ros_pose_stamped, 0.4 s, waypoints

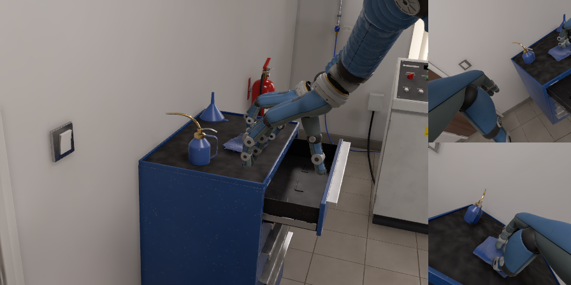R 778 -589 213, 28 0 -96, 96 -1 28, 28, tips 26 48 198, 37 102 200, 7 102 199, -22 103 194. L 592 -100 338, 0 0 -100, -100 0 0, 154, tips 26 17 196, 37 -167 198, 7 -168 200, -22 -169 194. Camera 411 1042 840, 30 -88 -37, -94 -33 4
right_pose: {position: {x: 0.7785, y: -0.5886, z: 0.2127}, orientation: {x: 0.702, y: 0.698, z: 0.100, w: 0.100}}
right_gripper: {position: 0.0285}
right_thumb: {thumb_x: 0.0263, thumb_y: 0.0477, thumb_z: 0.1976}
right_index: {index_x: 0.0371, index_y: 0.1021, index_z: 0.1998}
right_middle: {middle_x: 0.0070, middle_y: 0.1020, middle_z: 0.1994}
right_ring: {ring_x: -0.0219, ring_y: 0.1027, ring_z: 0.1938}
left_pose: {position: {x: 0.5923, y: -0.0997, z: 0.3381}, orientation: {x: 0.707, y: -0.707, z: -0.001, w: 0.000}}
left_gripper: {position: 0.1536}
left_thumb: {thumb_x: 0.0264, thumb_y: 0.0173, thumb_z: 0.1964}
left_index: {index_x: 0.0371, index_y: -0.1671, index_z: 0.1985}
left_middle: {middle_x: 0.0071, middle_y: -0.1677, middle_z: 0.1996}
left_ring: {ring_x: -0.0221, ring_y: -0.1686, ring_z: 0.1937}

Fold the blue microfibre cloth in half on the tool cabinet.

right_pose: {position: {x: 0.8038, y: -0.5903, z: 0.2153}, orientation: {x: 0.729, y: 0.678, z: 0.061, w: 0.065}}
right_gripper: {position: 0.0204}
right_thumb: {thumb_x: 0.0263, thumb_y: 0.0509, thumb_z: 0.1976}
right_index: {index_x: 0.0371, index_y: 0.0997, index_z: 0.1998}
right_middle: {middle_x: 0.0070, middle_y: 0.1010, middle_z: 0.1994}
right_ring: {ring_x: -0.0219, ring_y: 0.1007, ring_z: 0.1938}
left_pose: {position: {x: 0.5918, y: -0.0996, z: 0.3383}, orientation: {x: 0.707, y: -0.707, z: -0.002, w: 0.000}}
